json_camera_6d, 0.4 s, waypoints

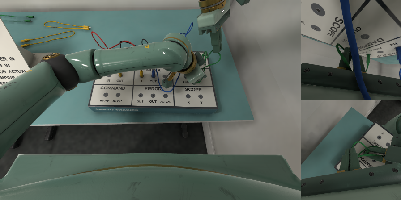R 224 -175 444, 40 70 60, -61 69 -39, 2. L 184 -101 498, 61 8 79, -37 -85 37, 11. Base. Head 0 66. Camera 503, 0 -40 -91
{"right": {"position": [0.224, -0.175, 0.444], "rotation": [0.682, 0.214, -0.699, -0.614, 0.686, -0.390], "gripper": 0.002}, "left": {"position": [0.184, -0.101, 0.498], "rotation": [-0.701, 0.518, 0.490, -0.369, -0.852, 0.372], "gripper": 0.011}, "base": [0.000, 0.000, 0.000], "head": [0.001, 1.154]}

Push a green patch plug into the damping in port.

{"right": {"position": [0.224, -0.175, 0.444], "rotation": [0.682, 0.214, -0.699, -0.614, 0.686, -0.389], "gripper": 0.000}, "left": {"position": [0.184, -0.096, 0.508], "rotation": [-0.695, 0.543, 0.471, -0.403, -0.837, 0.370], "gripper": 0.000}, "base": [0.000, 0.000, 0.000], "head": [0.001, 1.153]}
